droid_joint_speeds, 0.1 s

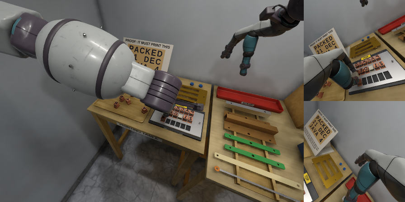R joints 87 65 -28 119 -115 94 -142, 685 -369 254, 0 0 -100, 100 0 0, 119, tips 21 -14 152, 30 130 154, 6 130 154. L joints 139 24 -111 132 50 -75 105, 572 -86 90, 5 -2 -100, -97 23 -5, 5, tips 21 -41 153, 24 -76 155, 9 -56 79. Torso joints 342. Base. Head -3 46. Camera 243 -4 493, 70 -3 -72, -5 -100 0

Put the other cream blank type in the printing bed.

[0.01, -0.01, -0.01, -0.01, -0.01, 0.01, 0.00, 0.00, 0.000, 0.000, 0.000, 0.000, 0.000, 0.000, 0.000, 0.000, 0.000, -0.07, 0.02, -0.06, 0.06, -0.27, 0.16, -0.16, 1.00, 0.000, 0.000, 0.000, 0.000, 0.000, 0.000, 0.000, 0.000, 0.000, 0.000, 0.000, 0.000, 0.00, 0.00, 0.00]
